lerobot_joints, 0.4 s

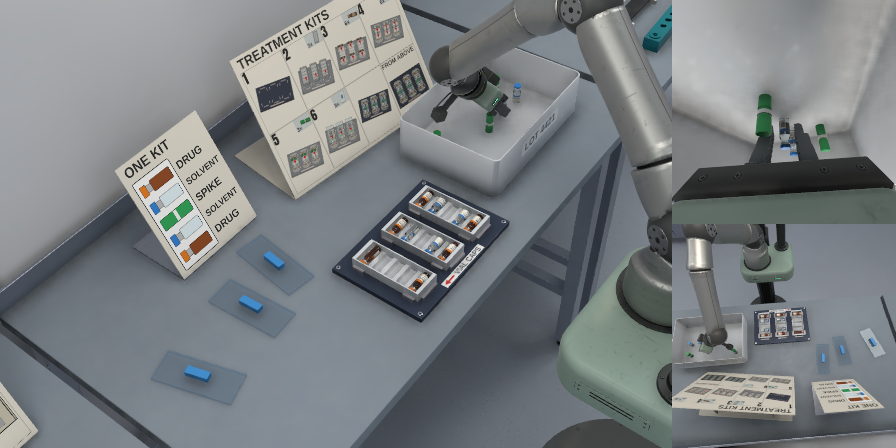R joints 27 46 18 94 -63 62 -48, 548 -269 38, -15 -61 -78, 97 -24 0, 28. Torso joints 525. Camera -238 1083 1312, 48 -50 -72, -77 -64 -6
{"j1.pos": 26.6, "j2.pos": 46.2, "j3.pos": 18.0, "j4.pos": 94.5, "j5.pos": -63.0, "j6.pos": 62.2, "j7.pos": -47.6, "grip.pos": 26, "t1.pos": 525.5}

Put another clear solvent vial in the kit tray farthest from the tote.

{"j1.pos": 26.5, "j2.pos": 46.3, "j3.pos": 18.0, "j4.pos": 94.5, "j5.pos": -63.0, "j6.pos": 62.2, "j7.pos": -47.5, "grip.pos": 10, "t1.pos": 525.4}
